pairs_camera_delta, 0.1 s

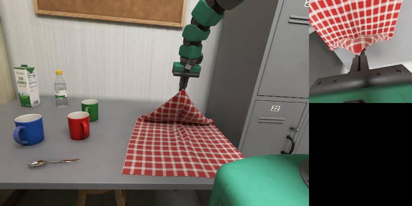R 127 -62 735, -9 83 54, -99 -6 -8, 3. Camera 362, 8 -95 -31

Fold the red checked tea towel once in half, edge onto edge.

position x=+2 y=+28 z=-48 rotation rx=-6.0 ry=-0.3 rz=-0.4 grip=+1
